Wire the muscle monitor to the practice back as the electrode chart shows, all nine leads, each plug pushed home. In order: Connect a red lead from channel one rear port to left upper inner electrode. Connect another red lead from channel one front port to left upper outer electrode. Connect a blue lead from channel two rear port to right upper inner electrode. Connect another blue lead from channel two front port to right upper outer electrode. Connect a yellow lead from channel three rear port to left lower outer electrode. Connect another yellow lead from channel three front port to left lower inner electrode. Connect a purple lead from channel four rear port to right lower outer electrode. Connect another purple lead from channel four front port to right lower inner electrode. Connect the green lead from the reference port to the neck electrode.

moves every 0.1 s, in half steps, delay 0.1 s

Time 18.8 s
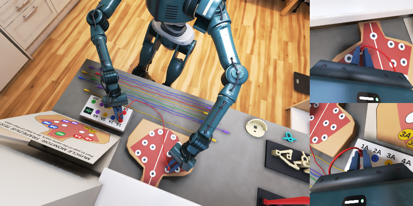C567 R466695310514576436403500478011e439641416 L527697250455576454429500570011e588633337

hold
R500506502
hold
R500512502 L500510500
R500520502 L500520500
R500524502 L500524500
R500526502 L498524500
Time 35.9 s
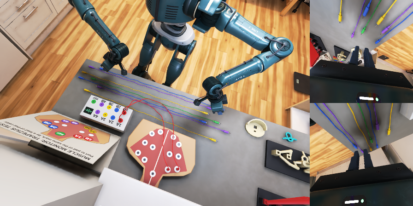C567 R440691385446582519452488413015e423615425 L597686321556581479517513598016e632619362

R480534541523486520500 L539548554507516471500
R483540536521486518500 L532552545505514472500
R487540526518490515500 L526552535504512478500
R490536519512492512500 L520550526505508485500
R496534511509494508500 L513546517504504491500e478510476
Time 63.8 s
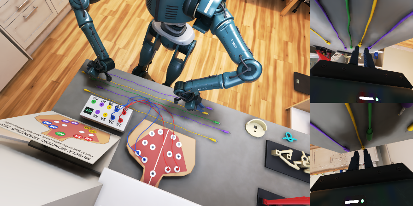C567 R405708390428564525467500406015e419627429 L584708328572564475533500594016e603627341

R466518506 L530518483
R483522505 L516522493
R491520502 L507520495
R498514500 L502514498
R500508500 L500508500
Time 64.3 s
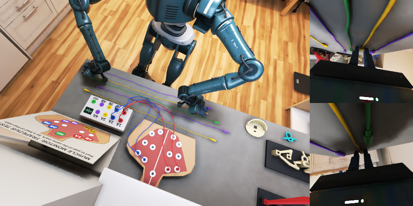C567 R401712390428564525467500406015e419630431 L587712326572564475533500594016e605628342

R502506500
L500504500500500500500
R502506500500500498485 L500504500500500500484
hold
hold
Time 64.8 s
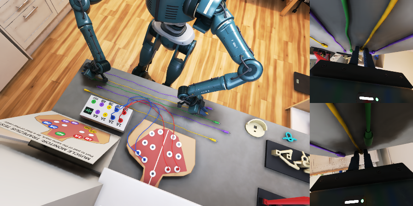C567 R401712390427564525467500406011e419630430 L587712326573564475533500594011e604628342

hold
hold
hold
R503478494496502497500 L498476498499498504500e515482505
R508452491493504493500 L497448495498494510500e532468512
R513434482486510487500 L495432493496490520500e551462523
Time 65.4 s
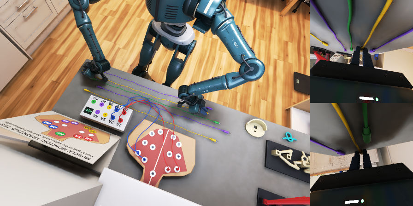C567 R402707389429566525466498406011e417626432 L587707325571566476531502595010e608625343

R519438475481514482500 L492432490493486525500
R521446465477516480500 L487434483493482529500
R524456460475516479500 L482440478492482531500
R526466458475514479500 L478448476492484531500
R528472458475514479500e498484502 L476452473492484531500
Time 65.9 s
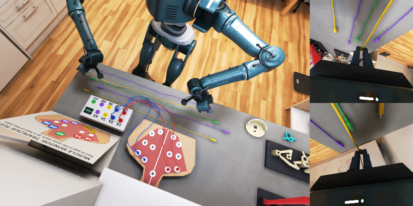C567 R408693380447583517452487413011e414619435 L583690321553582480514515598010e621618352

R528476458478516478500 L474458473494482531500
R528478456476516477500 L472462473494482531500
R528484456475516479500 L471466470492482531500
R528488458475516479500 L469468468492484531500
R528490458475514479500 L470474466492484531500
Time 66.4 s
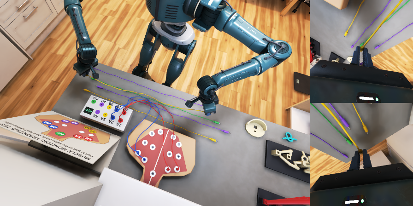C567 R417688367468595502434480427011e414618436 L574678312527594481490522597010e626616355

R526492458475514479500 L468476466492482531500
R528492456476516477500 L468478464492482531500
R528494456476516477500 L466480463492484531500
R528496456475516479500 L464484463492484533500
R529496454475514479500e500510502 L464488463492482533500
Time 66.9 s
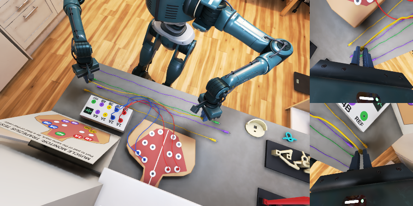C567 R425686355487598483420480443011e413621437 L565673302502597477467523592010e626616356

R529498452475514479500e503512496 L464490463492482531500
R529498452475516479500e503516496 L462492463492484531500
R529502452475516479500 L461496460492484531500
R531502451476514477500 L461502458492484531500
R532502449476514477500 L459508458492484531500
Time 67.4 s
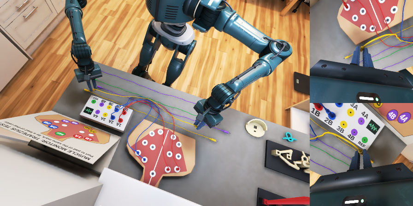C567 R432686343502593464411485458011e414626436 L555672292480593469449517584010e625616355

R530504447475516479500 L457516458492482533500
R533506443475516479500 L459528460492482533500
R533508441477514480500 L464542465492484531500e488504488
R530508445479514482500 L472550475493486527500e490506490
R527510450482512487500 L481552482494488523500e491508492
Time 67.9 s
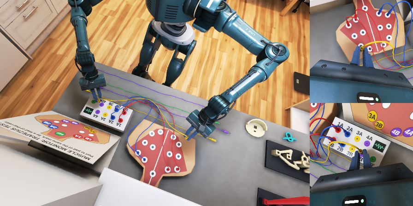C567 R441688328512582444404496473011e419634432 L545681282460582459433505574010e622618352

R522512457486508489500 L490550490495492517500
R519510465489506492500 L493544493498494512500
R514512470 L493540495499496506500
R509512473 L495534495
R505510483 L498522498
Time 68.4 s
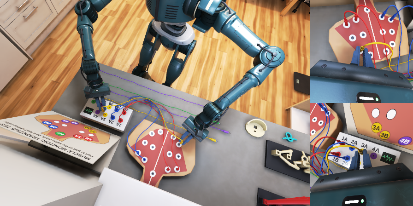C567 R446691318514577437402500478011e425638426 L543693279455577454429500570010e619620350

R503504492
L500500500
hold
hold
R498504502 L500504500
R498510502 L502508500
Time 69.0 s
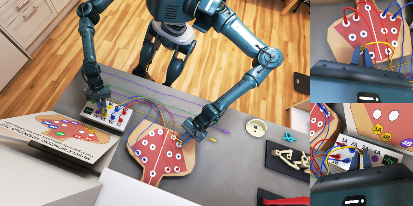C567 R446692317514577437402500478011e427639425 L543694279455577454429500570010e619621350

R500514500 L502512502
R502514500 L500512502
R500514500 L500514500
R500516500 L500516500
L500512502
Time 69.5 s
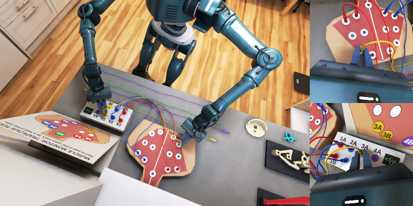C567 R446695317514577437402500478011e427641425 L543696279455576454429500571010e618622349

hold
hold
hold
R502512500 L500514502
R502522500 L502522502
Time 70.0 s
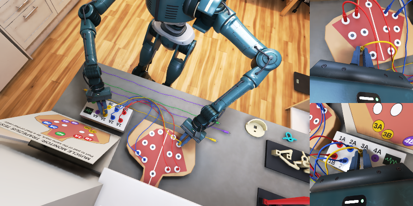C567 R446696317514576437402500478011e428641425 L543698279455576454429500570010e618622349

R502524500 L502524502
R502526500 L502526502
R502522500e505502497 L502524502
R502522500e505500497 L502522502
hold
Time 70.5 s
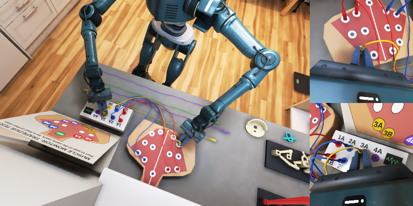C567 R446698317514575436402500478011e428642425 L543700279454575453429500570010e617623349

L502520502
R502516500 L502514502
R502508500 L502508502
R502504500 L500502502
R502500500 L500498502
hold
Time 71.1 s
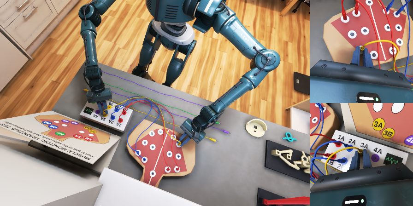C567 R446698317514576437402500478011e428641425 L543700279455576454429500570010e617623349

R502498500
hold
hold
R502498500500500500515 L502498502500500500514
R502498500500500500508 L502498502500500500509
hold
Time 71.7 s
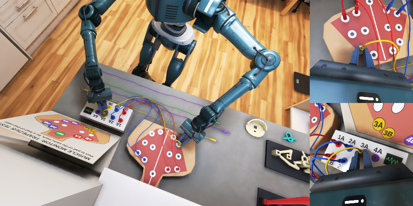C567 R446698317514577437402500478019e428641425 L543699280455577454429500570019e618622349

hold
R494492509502498500500 L503488505500502498500
R489476524504496503500 L512464512501504494500
R485468536509494508500 L519448518503508486500
R483470540516488513500 L523446518506514479500
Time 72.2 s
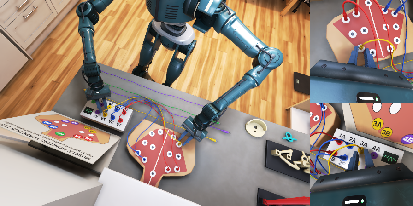C567 R444693322513579440403498475019e424638428 L545693282458579456431503573019e621620351

R479476537519484516500 L523450516507518473500
R475480536521484518500 L525454517508520469500
R475484536523482518500 L530458514506520469500
R477486534523482518500 L534466512506518469500
R478492533523484518500 L538476513508518469500
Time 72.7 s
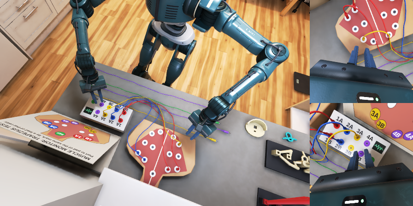C567 R438688332507591459410488459019e421630428 L553680286475591467448516584019e623617353

R476494532523484518500e501468494 L541484512508520467500
R476494530521484518496e504474489 L543490508506520467496e491490496
R476494530521482518500e506482489 L544498506506518469500
R478498529523482518500e510482488 L544504504508518469500
R477502528523484518500 L542510504508520469500
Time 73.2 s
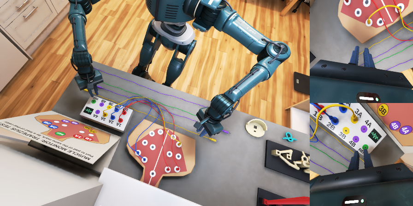C567 R431686340495598479420484442015e422623426 L565678289498597476470522593015e621615352

R477504528521484518500 L540512503506520469500
R477506526521482520500 L538514503506518469500
R479508527523482520500 L536516503506518469500
R479510527523484518500 L536520503506520469500
R479514525521484518500 L534524502508520469500
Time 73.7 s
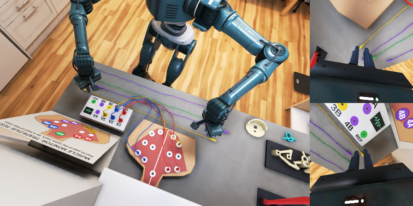C567 R425688348480598497434484427015e425621422 L575682289523595480495522598015e618615349

R479516525521484518500 L532526502508518469500
R479520525523484518500 L528530501506518469500
R482524523523482518500 L526532501506520469500
R484528519521482518500 L524536500506520469500
R485532518521484520500 L524540500506518469500
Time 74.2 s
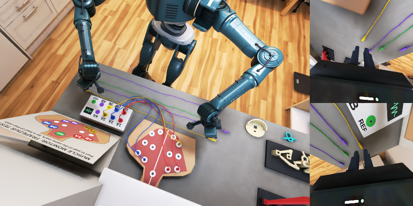C567 R420694354462592512449491414015e429624419 L583691290547586480518513597015e612617345

R487534514521484518500 L520542500505518470500
R490536510519484516500 L516544501505518472500
R493534507516488515500 L510544502504516476500e465512481
R495532505512490512500e525518484 L506538501504512480500
R497528504509492508500 L502532498503508486500
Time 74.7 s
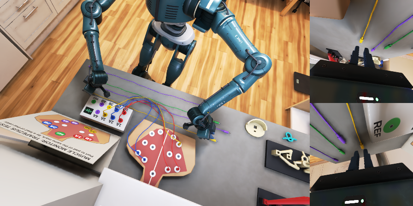C567 R417704357447582521462499408015e436630414 L587703290563574475535502594015e603620340

R498522500 L502530500
R500522500 L502524500500502498500
R500512500 L500512500
hold
hold
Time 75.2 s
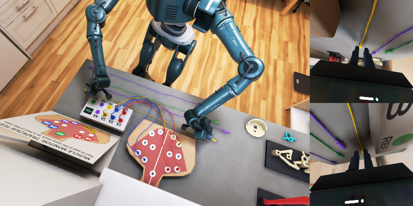C567 R417708357446581521463500407015e439632413 L587708290565572474537500593015e600623339

R481506505 L516506491
R466512508 L528512483
R470518509502500500500 L525518484
R484520507 L516520491
R493520503 L509520498
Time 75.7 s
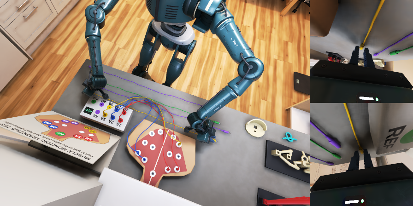C567 R411711359446581522463501407015e438635415 L592711287565572474537500593015e601624340

R498514502 L502514500
R500508500 L500508500
hold
hold
R500504500500500500485 L500506500502500500485
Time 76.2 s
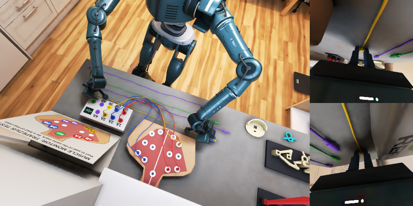C567 R411713359445581522463500407015e439636414 L593712287565572474537500593015e600625340

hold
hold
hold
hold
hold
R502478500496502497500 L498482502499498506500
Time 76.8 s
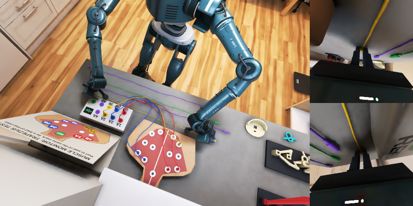C567 R411712359446581522463500407011e439636414 L592712287565572474537500593011e600625340

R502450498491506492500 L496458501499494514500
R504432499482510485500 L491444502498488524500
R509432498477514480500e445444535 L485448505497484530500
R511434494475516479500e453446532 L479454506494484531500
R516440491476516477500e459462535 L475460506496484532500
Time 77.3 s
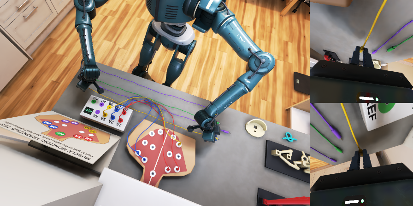C567 R413697358459590512454491412011e426623422 L589700288550584478526510596012e611619345

R516446489476516477500e465474534 L473466505496482534500e531488518
R517450485474516477500e470478533 L471470505496482534500e527490517
R521454484474516477500 L467474504496484534500e526492515
R525458484476516477500 L466480506496484532500e523496516
R528460481473516479500 L464482506494484533500e523498516
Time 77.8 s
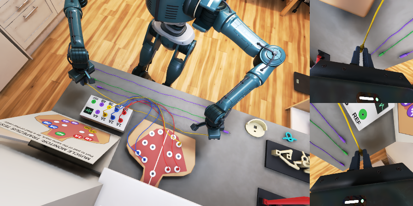C567 R419683354480598494438482424011e417617431 L581692289525595480505519598011e619617350

R530464481473516479500 L465484504494484533500
R532468479474516477500 L462486505496484534500
R533472478474516477500 L462488505496484534500
R535474476476514477500 L460492505496484534500
R535476474476514477500 L461494503496484534500
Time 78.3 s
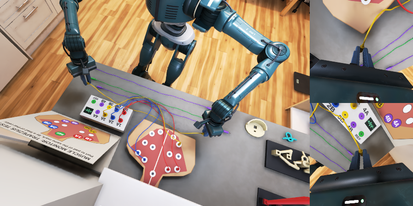C567 R429673347499595469422480441011e413618437 L569688291494597477481522596011e624617354

R538480470473516479500 L458496505496484532500
R540484469473516479500 L458496505496484534500
R542490469474516477500 L457498504496484534500
R543494465474516477500e496516509 L457500504496484534500
R543504463473516479500 L455502502496484534500
